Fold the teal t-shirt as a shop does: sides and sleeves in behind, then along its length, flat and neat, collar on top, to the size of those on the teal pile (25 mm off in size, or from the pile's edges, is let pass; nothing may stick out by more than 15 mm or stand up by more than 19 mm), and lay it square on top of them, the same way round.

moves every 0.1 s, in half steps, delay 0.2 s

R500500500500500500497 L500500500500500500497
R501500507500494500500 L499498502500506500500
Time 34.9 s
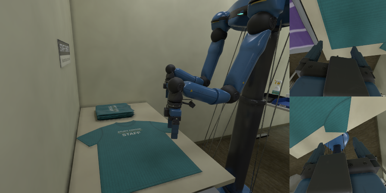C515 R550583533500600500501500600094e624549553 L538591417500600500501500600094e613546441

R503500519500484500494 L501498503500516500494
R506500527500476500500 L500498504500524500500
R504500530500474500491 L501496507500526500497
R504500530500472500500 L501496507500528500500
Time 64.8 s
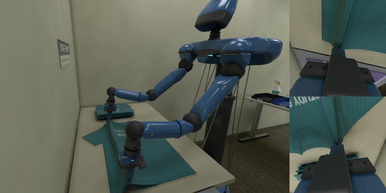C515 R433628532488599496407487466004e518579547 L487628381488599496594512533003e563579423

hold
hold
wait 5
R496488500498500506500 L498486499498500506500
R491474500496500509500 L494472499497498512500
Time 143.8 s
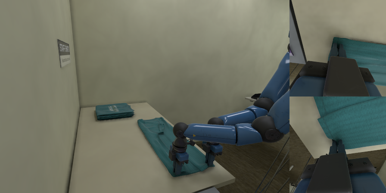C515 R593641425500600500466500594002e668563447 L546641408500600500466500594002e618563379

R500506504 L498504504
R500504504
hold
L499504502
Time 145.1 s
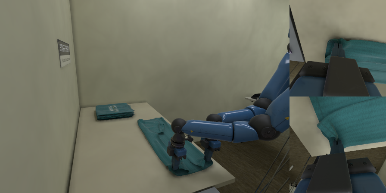C515 R592637429499600499466500594002e670564448 L544637412499600499467500594002e616562381

R495470517498500504500 L494470519499500502500
R494474515 L495476515499500502500
R498486510 L496486509
R498496504
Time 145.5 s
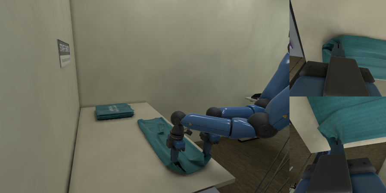C515 R591630433495600498466500594002e672566450 L542630416498600499467500594002e615561383

L500500500
hold
hold
hold
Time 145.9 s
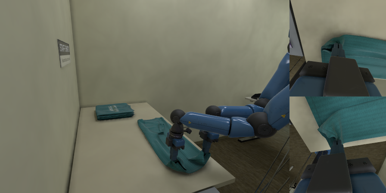C515 R590628434496600498466500594002e671566451 L542629417497600499466500594002e615561383

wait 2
R505510489502500494500 L505512489501500498500
R509522480504500491500 L507524479502500494500
R509528474 L509528474
R510532472501500498500 L510528472
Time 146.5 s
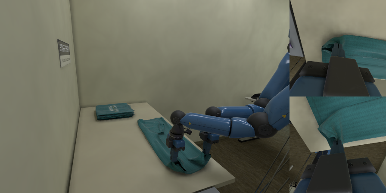C515 R591630433498600499466500594002e671565450 L543631415499600499467500594002e615561383

R509530475 L511528474
R507526479 L509526480
R506522485 L506522487
R505518493500500500507 L504520491500500500507
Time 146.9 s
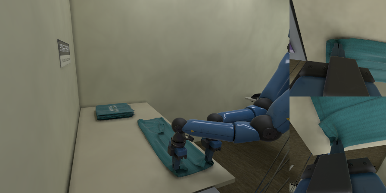C515 R593637427500600500466500594002e669564448 L544637410500600500466500594002e617563380

R502510496 L502512494
R501502498500500500513 L503506499500500500514
R500500500
R501500498500500500521 L503500499500500500508
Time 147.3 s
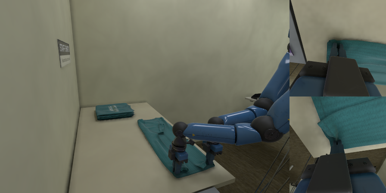C515 R594640425500600501466500594002e669564447 L545640408500600500467500594015e617563379

R502500496 L502500494
R502500494500498500508 L502502494500500500508
R503500493 L503502493
R501500492500500500507 L503500493500500500506
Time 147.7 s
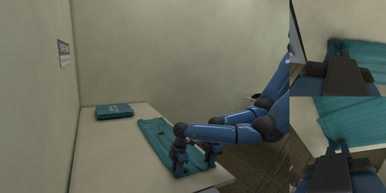C515 R594640425500600501466500594030e669564447 L546641407500600500467500594030e618563379

R502500490 L504500491
R504500491500500500504 L502500490500500500504
R503498493 L501500492
R502496494 L502498494
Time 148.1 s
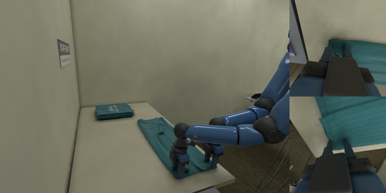C515 R594640423500600501466500594042e669564446 L546641406500600500467500594042e619564378

R501492494 L502492494
R502486496 L502486496
R502474496 L501474498
R501464498500500500503 L501464498500500500503
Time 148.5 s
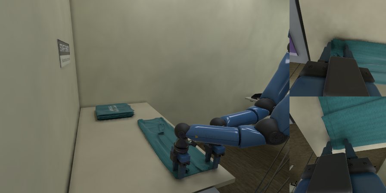C515 R595639422500600501466500594042e669564445 L547640404500600500467500594041e620565377

R500458500500500500503 L501456498
R502460501500500500503 L500458500
R502476501500500500503 L500474500
R502492501500500500503 L500492500498500499496
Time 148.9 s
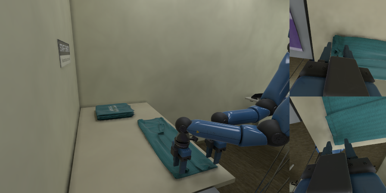C515 R595631421500600500466500594042e670564446 L547631404499600500467500594041e622565376

R500500500500500500495
hold
L500500500500500500505
L500500500500500500514
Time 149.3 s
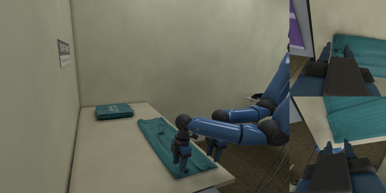C515 R595629421500600500466500594040e671565446 L547629404500600499467501594040e622565376

hold
hold
R502500501500490500500 L500500500503510499500
R504502500500478500503 L498502499503522499497
R504502500501474503500 L499502497503526499500
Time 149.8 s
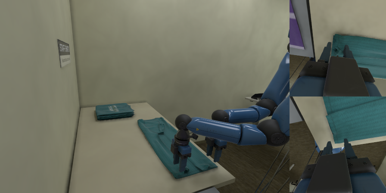C515 R595629421500600500465500594040e671565446 L547629404500600500468500595049e621565376

R504502500501472503500 L499500497503526499484
R504502500501470503495 L497502497503528499500
R504502502501470503494 L496502498503530499500
R506502502501470503500 L496502498503532499500
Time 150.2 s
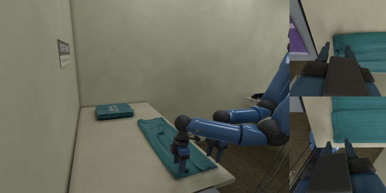C515 R596630421498600501446499584043e673565446 L546630403501600502487498599044e621565376

R506504502501470503505 L498502499503532499500
R504504500503468503500 L498502499503532499500
R504502500503466503500 L498502499503534499500
R506502501501466503500 L498502499503534499503
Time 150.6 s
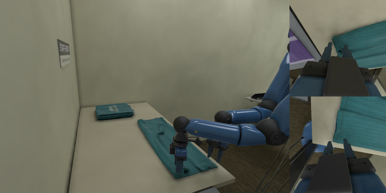C515 R597631422496600501428496569037e675566447 L546631403503600503512496599038e620565376

R506504502501466503500 L497502497503534497500
R504504502500466504503 L497502497503534497500
R504502502500466504500 L496504498503534499497
R506502501501466503495 L498504499503534499500
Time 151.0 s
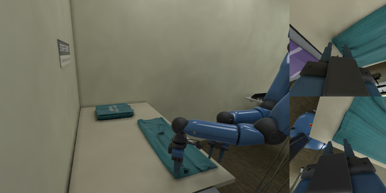C515 R598631422493600501412494547040e677567447 L545631403505600505538494592041e618564376

R506504501501466503494 L498502499503534499493
R504504500503466503500 L496502498503534499500
R504502500503466503500 L496504498503534499500
R506502501501468503500 L499504497503532499500
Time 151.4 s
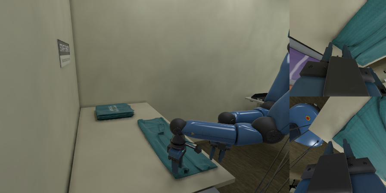C515 R599632422491600499403491522034e680569448 L544632402508600505561491579034e616563376

R506502501501468503500 L499502497503532499500
R504502500501468503500 L499502497503532497500
R504502500501470503503 L497502497503530497503
R504502500501472503500 L497502497503528499500
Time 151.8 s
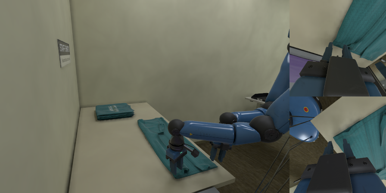C515 R600633422489599498401489496034e682569449 L544633402510599505579489560034e614562376

R506504501501472503500 L496500498502528501500
R506504502501474503500 L498500499503526499500
R502502501501478503494 L500502500503522499495
R501500498500486500500 L501502498502514501500
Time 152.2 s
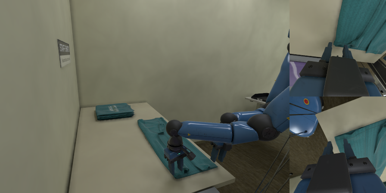C515 R602633422487599496404487474037e684570450 L543633401512599505590487541037e611560377

hold
R500498500500500500505 L498498499500500500505
L500498500
hold
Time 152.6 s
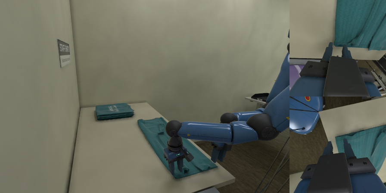C515 R602634422488599495407487466032e685570450 L543634401513599505593486533032e611560377

hold
L500500500
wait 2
L505502504498500504492
L509504508496500509483
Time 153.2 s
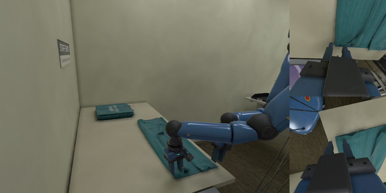C515 R602633422487599495407487466032e685570450 L543634401513599505593486533032e611560377

L514508513495500511500
L513508515497500512477
L511508514497500512500
L512508512495500511500
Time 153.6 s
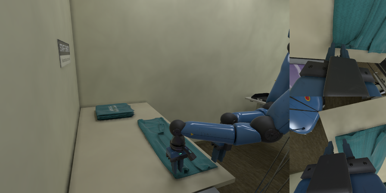C515 R602633422487599495407487466032e685570450 L545635403506600502594493534013e615562377

L511512509
L514516508
L518514508
L522508510
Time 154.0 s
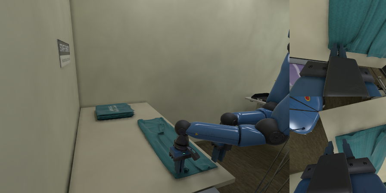C515 R602633422487599495407487466032e685570450 L548637406500600500594500534008e621565377

L528502510
L533500510
L531498509
L529500508
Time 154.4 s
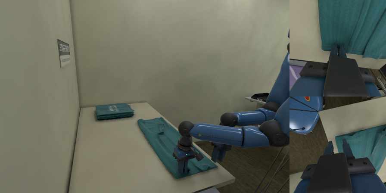C515 R602634422487599495407487466032e685570450 L553639408500600500594500534008e625567377

L529500508
L531500509
L531500509
L529500508
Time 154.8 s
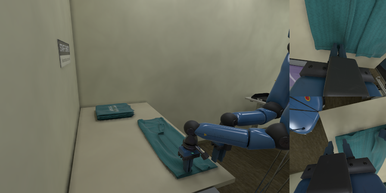C515 R602633422487599495407487466032e685570450 L560639410500600500594500534008e630569376

L529500508
L529500508
L526500509
L524498506
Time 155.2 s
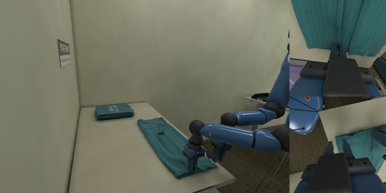C515 R602633422487599495407487466032e685570450 L566639412500600500594500534008e635570374

L518490503
L514480502500500500504
L504462500
L492452494500500500508
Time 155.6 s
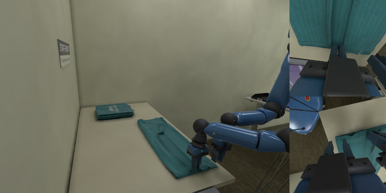C515 R602633422487599495407487466032e685570450 L571638413500600500594500534008e639571373

L479466489501500498500
L469482486502500494513
L461490485503500493500
L457494484502500494504
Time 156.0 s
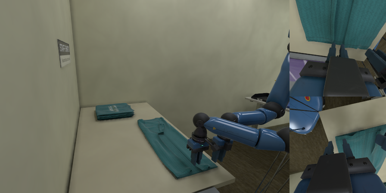C515 R602633422487599495407486466032e685570450 L568630411501600500594499534021e639571373

L455498483501500494500
L455498483501500494500
L456500481502500494500
L454504480502500494505
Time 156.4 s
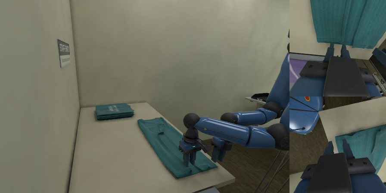C515 R602633422487599495407487466032e685570450 L559629408506600502594493534025e630569375

L454508480502500494500
L458512482502500496500
L461514483502500496500
L467512486502500496500
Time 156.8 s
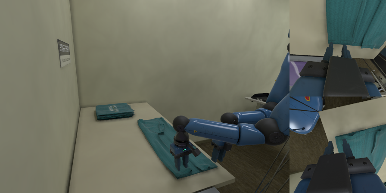C515 R602633422487599495407487466032e685570450 L549630403511599504593488534030e619564376

L482506492
L494502498500500500505
hold
hold
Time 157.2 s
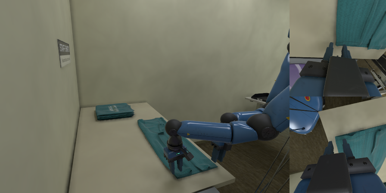C515 R602634422487599495407487466032e685570450 L543633401513599505593486533030e611560376

hold
L500498500500500500497
hold
L500500500
L500500500500500500507
hold
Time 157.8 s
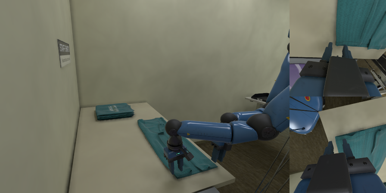C515 R602633422487599495407487466032e685570450 L543632401513599505593486533035e611560376

R500502500 L502500501
R497510503 L506512502
R494516504 L508524506
R497522503 L507528505
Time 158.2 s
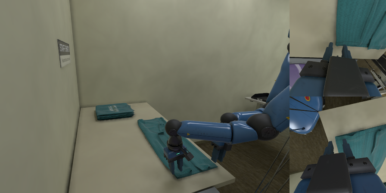C515 R602634422487599495407487466032e685570450 L543633401513599505593486533032e611560376

R499522502 L504524502
R500520500 L502520501
R500516500 L499516502
R502512501 L499512502
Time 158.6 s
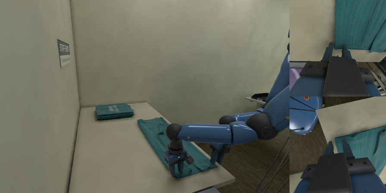C515 R601638423487599495407487466032e684570450 L544638402514599505593486533032e610560377

R502510501 L500508500
R500508500 L500506500
R500506500 L500504500
hold
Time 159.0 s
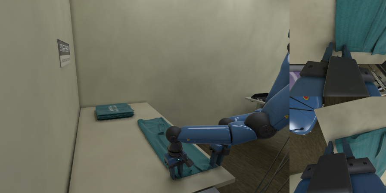C515 R601641423487599495407487466032e683570450 L544641402513599505593486533032e609559377

hold
R500506500500500500496 L500504500500500500496
hold
hold
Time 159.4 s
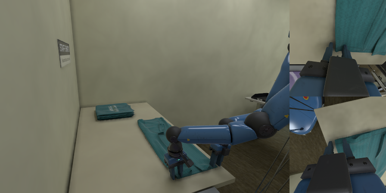C515 R601641423487599496407487466032e683569450 L544641402513599505593486533032e609559378

R500506500500500500506 L500504500500500500506
hold
R496504498499500502515
R496504498499500502496 L500502500501500498497
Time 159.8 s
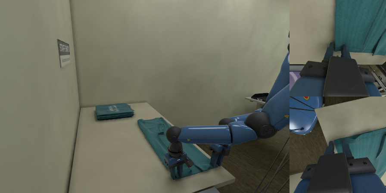C515 R601641423488599496407487466029e683570450 L544642402513599505593486533028e609559378

R500506500499500502500 L502502501
R502506501498500504478 L504502500501500498496
R500506500498500504500 L506502501502500496500
R498508499498500506474 L504502502501500494497
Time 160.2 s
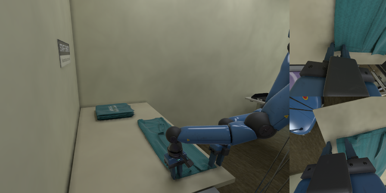C515 R600641423487599495407486466044e683570450 L544642402514599505593486533025e609559377

R492506499497500507500 L502502501501500494500
R490504498499500508496 L502502501503500493496
R492504499499500508500 L502502501503500493500
R494504498496500509496 L504502502503500493496
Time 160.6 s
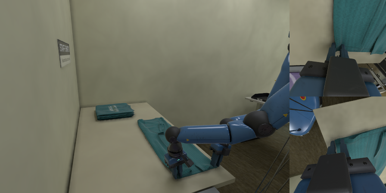C515 R600641423483598494407482467018e685570451 L546641403517598506593482533018e608558378

R494504498495500511500 L506502502503500493500
R496504498495500511497 L504502502503500493497
R496506498497500512500 L504504502
R496506498499500508497 L504504500498500499497
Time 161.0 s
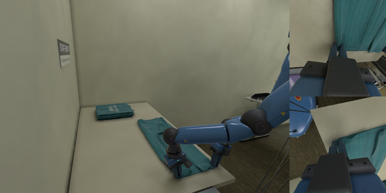C515 R599641422477597492409475467011e687571451 L546641403523597508591476533011e605556378

R494506498498500504500 L506504501
L504506502500500500500
R496506498 L504506502
hold
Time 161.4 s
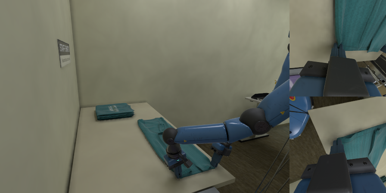C515 R598641422471595490411469468003e690571452 L547641403524597508591475533005e604555378

R498506499501500498490 L504508502500500500490
R500506500
hold
hold
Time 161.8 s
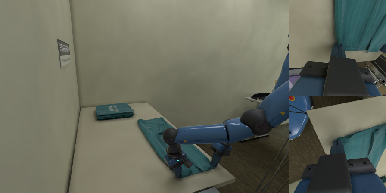C515 R598641422471595490411469468003e689571452 L547641403524597509591474533004e605556378

hold
R498498506496508500500 L500498504496492498500
R495490511493516501500 L496488509494484498500
R494484513492520503500 L494482513494480498500
R496478514491522505500 L494478515496478498500
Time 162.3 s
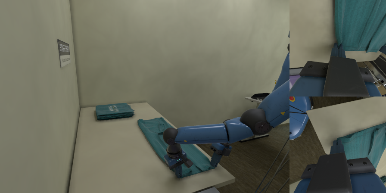C515 R598641422470595489410468470003e690571452 L547641404524597509590474535004e605556378

R497478516489522504500 L494478515494478499500
R496478514490522502500 L494478515494478499500
R494478513490522502500 L495478515496476498500
R494480515488522502500 L496482514497476497500
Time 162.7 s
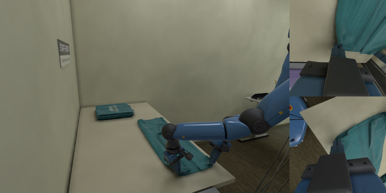C515 R596637425466593488407465487003e693572454 L546637407524597508583475550004e604555379

R496482514488524502500 L495484515497476497500
R496484514488524502500 L494484515496474498500
R495484515487524501500 L494482513496474498500
R495482515487524501500 L494482513496474498500
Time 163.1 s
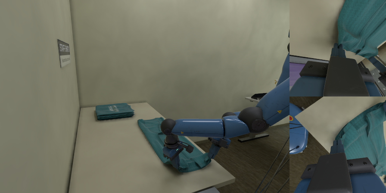C515 R595632428462592486407463507003e695572455 L545633410525596510572475565004e604555380

R496484514488526502500 L494482515494472498500
R494484515488526502500 L494484515494472498500
R493482517487526501500 L494484515496472498500
R495478517487526501500 L495482515496472498500
